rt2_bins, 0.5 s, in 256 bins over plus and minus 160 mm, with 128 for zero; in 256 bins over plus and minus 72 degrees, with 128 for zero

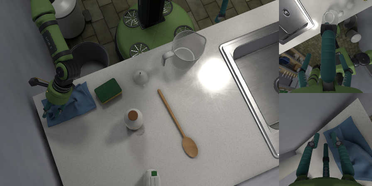R 430 -671 968, 29 -61 -74, -93 0 -37, 38. L 409 -62 1323, 0 0 -100, 0 -100 0, 102. Camera 711 -426 2055, -20 8 -98, 39 92 0

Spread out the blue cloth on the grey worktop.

0 130 126 126 129 130 124 160 128 128 128 128 128 128 0
